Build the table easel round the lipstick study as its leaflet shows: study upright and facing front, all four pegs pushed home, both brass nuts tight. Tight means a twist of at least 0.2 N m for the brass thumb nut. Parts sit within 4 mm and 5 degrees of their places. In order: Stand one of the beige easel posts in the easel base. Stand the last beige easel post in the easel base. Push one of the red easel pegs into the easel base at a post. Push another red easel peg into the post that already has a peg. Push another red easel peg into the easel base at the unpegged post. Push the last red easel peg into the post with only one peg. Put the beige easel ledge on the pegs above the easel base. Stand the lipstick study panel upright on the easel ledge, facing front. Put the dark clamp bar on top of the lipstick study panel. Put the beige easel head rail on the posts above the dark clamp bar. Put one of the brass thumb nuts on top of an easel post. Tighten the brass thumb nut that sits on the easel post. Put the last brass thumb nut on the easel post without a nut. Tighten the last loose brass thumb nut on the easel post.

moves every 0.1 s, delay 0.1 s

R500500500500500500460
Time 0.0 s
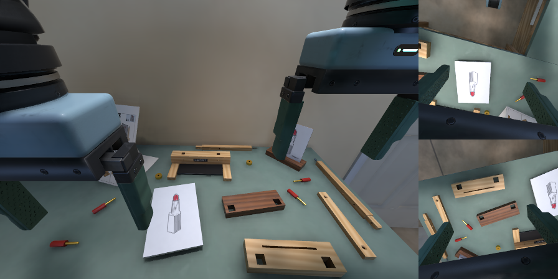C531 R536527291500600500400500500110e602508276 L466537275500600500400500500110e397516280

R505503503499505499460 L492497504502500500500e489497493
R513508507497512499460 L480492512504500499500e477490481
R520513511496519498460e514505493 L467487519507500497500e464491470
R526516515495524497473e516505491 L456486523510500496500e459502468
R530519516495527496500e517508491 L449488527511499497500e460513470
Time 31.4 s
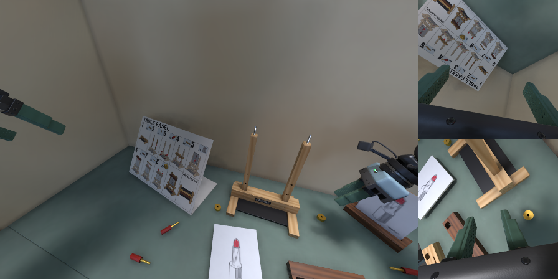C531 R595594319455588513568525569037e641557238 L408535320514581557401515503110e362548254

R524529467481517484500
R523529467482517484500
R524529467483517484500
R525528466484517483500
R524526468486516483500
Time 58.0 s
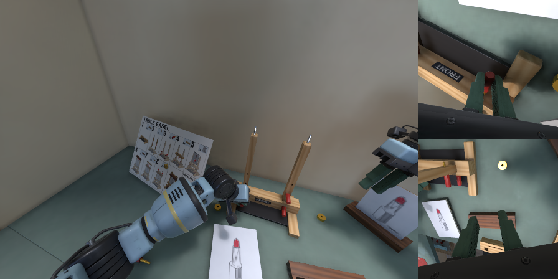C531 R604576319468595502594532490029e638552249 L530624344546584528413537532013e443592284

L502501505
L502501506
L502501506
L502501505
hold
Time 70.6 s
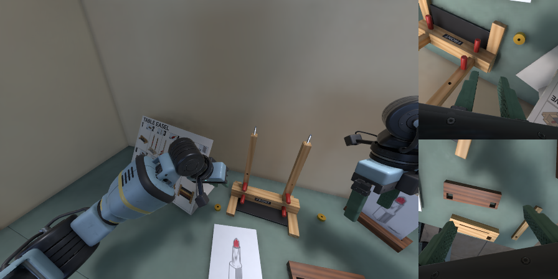C531 R586577300511598482593497537099e632541259 L503595340544582537412533534030e414584285

R474512471490479486500e480477525 L434488491507501505500e445496481
R475514470490480486500e476481528 L435493492507502506500
R474515468490480487500e471480530 L436492494508502507500
R472521466489480489500e463478533 L437497491507502509500
R470526466489482491500e453479536 L437498488507503510500
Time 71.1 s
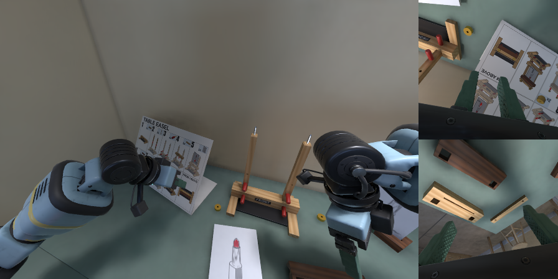C531 R572585283545586476567485572099e617529275 L467590335537580547410517540030e386580272

R471530467490484493500e447482535 L437499486506504511500
R474533468490485494500e444490533 L437501485505504512500
R476536471491487496500e447511531 L439501482504504512500
R478539473492490499500e456529526 L441500480504504512500
R482538476494493501500e465531518 L448500483503504511500
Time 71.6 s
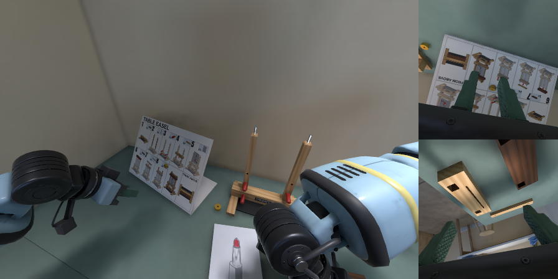C531 R558601267562575477543492590099e593527290 L436590327524581553412496547030e366572253

R488534480495495502500 L458502487501504509500
R495526486497497502500 L474500493501502505500
R500519491498498502500e500520502 L490499498
R502512495e505516500 L499501500500500501500
Re504509499
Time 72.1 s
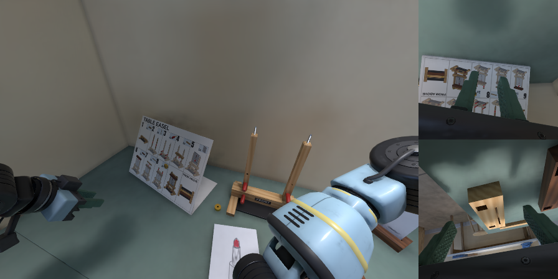C531 R553618257563574476534500594099e582543296 L417589321516582555416482551030e356560236

R500501500
hold
R500500500500500500472
R503503499
R507508498
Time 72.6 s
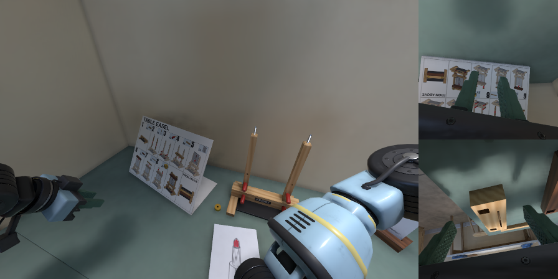C531 R553619257563574477535500594094e583544296 L417590321516582555416482551030e356561236

R511513497
R514516497
R515517496
R514516495
R512513496
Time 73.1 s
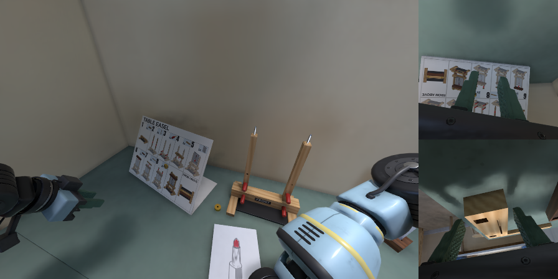C531 R560626255563574476535500594071e587548294 L417590321516582555416482551030e356561236

R509510496
R505506498
R502502499
hold
R500500500
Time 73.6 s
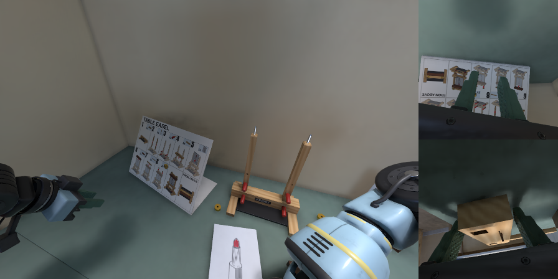C531 R564631253563574477534500594071e590551293 L417590321516582555416482551030e356561236

R500500500500500500460
R500500500500500500460
R500500500500500500460
R500500500500500500490
R500500500500500500490
R499493501501501500490
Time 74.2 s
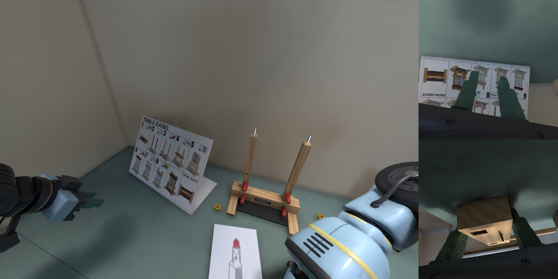C531 R564631253563574477534500594058e590551293 L417590321516582555416482551030e356561236

R499484503501502501500e503484499
R498476507503504501500
R497470512506508502500
R495468518509513503500
R493469524511517505500
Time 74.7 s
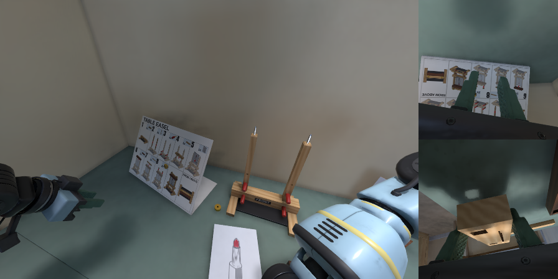C531 R562619258557579477544495590058e597539290 L417590321516582555416482551030e356561236

R492469529512519506500
R492468531513521506500
R492468531513522506500
R492467530511523507500e519478480
R492466530510524508500e517481480
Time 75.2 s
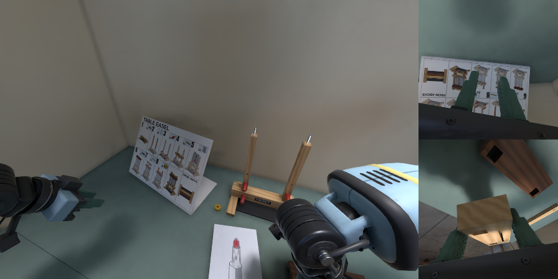C531 R558602274537590478576484562058e611525279 L417590321516582555416482551030e356561236

R492467530509524508500e515486482
R493468529507524508500e512488484
R494467530506525508500
R495466529505525508500
R496465527504525508500
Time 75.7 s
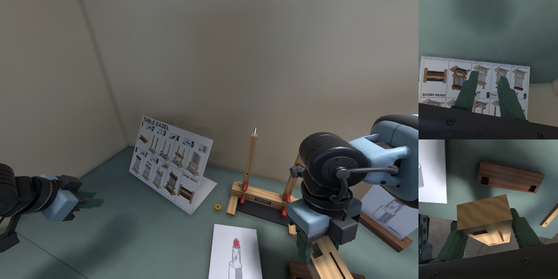C531 R554583290511597480598492517058e618518270 L417590321516582555416482551030e356561236

R497465526503526509500
R496467526501526510500
R496467527500526510500
R497467526499526509500
R498468525498526509500e502501498
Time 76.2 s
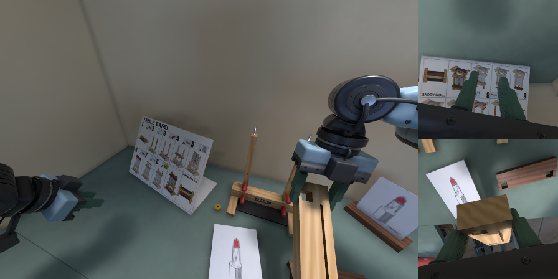C531 R552564305484597485594510467058e621516266 L417590321516582555416482551030e356561236

R499469524498526510500
R501471524496527510500
R502472523495527511500
R503474523495526511500
R505475522494526511500
